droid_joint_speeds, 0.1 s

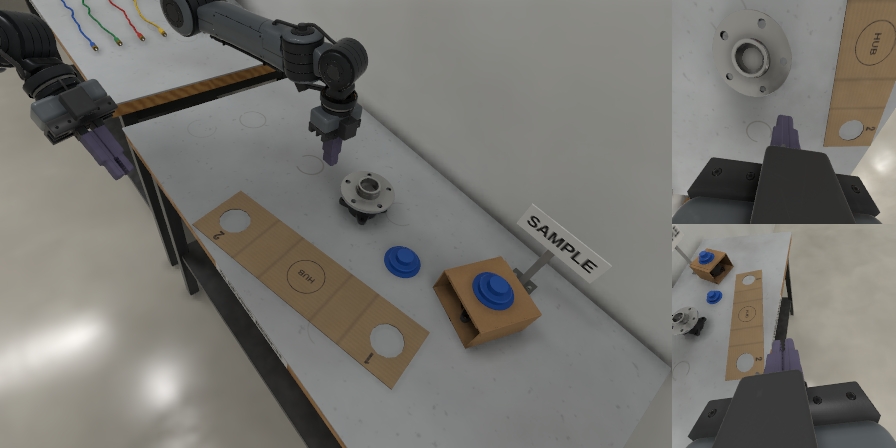R joints 26 19 -75 108 16 -62 37, 446 90 245, 66 38 -64, 50 -87 0, 5. L joints 4 2 31 95 7 -98 -22, 404 474 139, 5 1 -100, 29 -96 1, 0. Torso joints 657. Base. Camera 954 156 710, -52 35 -78, 40 91 14

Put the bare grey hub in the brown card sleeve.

[-0.01, 0.00, 0.00, 0.01, 0.01, 0.00, -0.01, 1.00, 0.52, 0.41, 0.07, -0.91, 0.03, 0.10, 0.09, 1.00, 0.000, 0.000, 0.000, 0.00]
